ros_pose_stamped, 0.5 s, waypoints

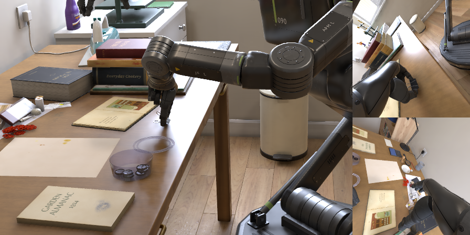R 547 -237 1038, 0 0 -100, 100 0 0, 96, tips 15 -12 123, 21 106 124, 4 106 125, -13 107 122, -28 104 102. L 498 -57 766, 13 -11 -99, 67 74 0, 14, tips 15 -27 124, 15 -67 126, 7 -44 65, -10 -41 58, -21 -40 52. Camera 1223 1179 1306, -49 -80 -35, -84 54 -6
right_pose: {position: {x: 0.5470, y: -0.2366, z: 1.0380}, orientation: {x: -0.707, y: -0.707, z: 0.000, w: 0.001}}
right_gripper: {position: 0.0960}
right_thumb: {thumb_x: 0.0149, thumb_y: -0.0119, thumb_z: 0.1231}
right_index: {index_x: 0.0211, index_y: 0.1056, index_z: 0.1242}
right_middle: {middle_x: 0.0039, middle_y: 0.1062, middle_z: 0.1253}
right_ring: {ring_x: -0.0126, ring_y: 0.1067, ring_z: 0.1216}
right_little: {little_x: -0.0282, little_y: 0.1043, little_z: 0.1022}
left_pose: {position: {x: 0.4984, y: -0.0572, z: 0.7659}, orientation: {x: 0.358, y: 0.930, z: -0.029, w: 0.081}}
left_gripper: {position: 0.0138}
left_thumb: {thumb_x: 0.0147, thumb_y: -0.0266, thumb_z: 0.1241}
left_index: {index_x: 0.0149, index_y: -0.0668, index_z: 0.1256}
left_middle: {middle_x: 0.0067, middle_y: -0.0440, middle_z: 0.0653}
left_ring: {ring_x: -0.0098, ring_y: -0.0411, ring_z: 0.0579}
left_little: {little_x: -0.0213, little_y: -0.0401, little_z: 0.0525}

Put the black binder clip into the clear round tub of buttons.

right_pose: {position: {x: 0.5470, y: -0.2369, z: 1.0379}, orientation: {x: -0.707, y: -0.707, z: 0.000, w: 0.002}}
left_pose: {position: {x: 0.4990, y: -0.0571, z: 0.7829}, orientation: {x: 0.358, y: 0.930, z: -0.029, w: 0.081}}
left_gripper: {position: 0.0003}
left_thumb: {thumb_x: 0.0160, thumb_y: -0.0370, thumb_z: 0.1223}
left_index: {index_x: 0.0162, index_y: -0.0568, index_z: 0.1233}
left_middle: {middle_x: 0.0067, middle_y: -0.0450, middle_z: 0.0623}
left_ring: {ring_x: -0.0098, ring_y: -0.0414, ring_z: 0.0564}
left_little: {little_x: -0.0212, little_y: -0.0406, little_z: 0.0516}
